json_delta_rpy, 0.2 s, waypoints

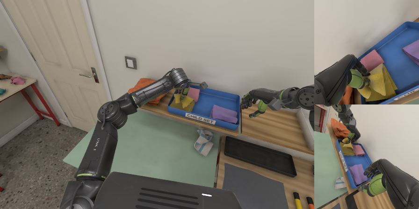R 575 -168 498, 13 11 -99, 75 64 17, 27, tips 15 26 124, 21 68 125, 4 68 125, -13 69 122, -28 71 109. L 674 108 419, 14 0 -99, -99 0 -14, 3, tips 7 -32 125, 17 -48 125, 3 -52 127, -13 -47 122, -28 -49 109. Base. Camera 29 4 923, 69 28 -67, 38 -93 0

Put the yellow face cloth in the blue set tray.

{"right": {"position": {"x": 0.1, "y": -0.2, "z": -0.1}, "thumb": {"thumb_x": 0.1, "thumb_y": -0.3, "thumb_z": 0.1}, "middle": {"middle_x": 0.0, "middle_y": 0.1, "middle_z": 0.0}, "ring": {"ring_x": 0.0, "ring_y": 0.8, "ring_z": 0.0}, "little": {"little_x": 0.1, "little_y": 0.3, "little_z": 0.0}}, "left": {"position": {"x": 1.4, "y": 0.0, "z": -3.6}, "grip": 0.00, "thumb": {"thumb_x": 9.9, "thumb_y": -28.5, "thumb_z": -9.8}, "index": {"index_x": 1.9, "index_y": 12.0, "index_z": -4.5}, "middle": {"middle_x": 1.5, "middle_y": 9.0, "middle_z": -4.8}, "ring": {"ring_x": 0.7, "ring_y": 2.9, "ring_z": -1.5}, "little": {"little_x": 0.2, "little_y": -0.8, "little_z": 0.0}}, "base": {"forward": 0.0, "left": 0.2, "turn_left": 0.0}}
